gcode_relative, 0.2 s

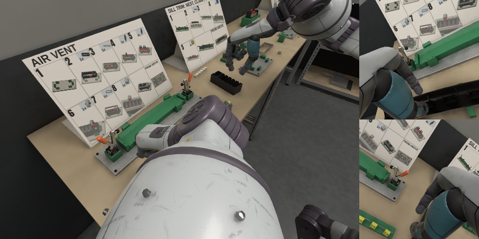R 651 -46 163, 0 0 -100, 99 17 0, 9, tips 22 36 153, 24 77 154, 8 54 92. L 585 352 67, 6 2 -100, -92 -38 -6, 7, tips 22 -38 153, 24 -77 155, 9 -55 93. Camera 352 483 493, 52 -46 -72, -66 -75 0

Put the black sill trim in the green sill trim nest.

T1 G91 G1 X-0.1 Y0.0 Z0.0 A0.0 B0.0 C0.0 S10.7
T1 M100 (thumb) -0.1 -6.0 2.4
T1 M100 (index) -0.3 6.1 2.6
T1 M100 (middle) 0.0 -0.5 3.2
T2 G91 G1 X-2.1 Y-1.0 Z-2.2 A-0.4 B0.3 C0.0 S5.6
T2 M100 (thumb) 0.1 0.4 0.0
T2 M100 (index) 0.1 0.0 -0.2
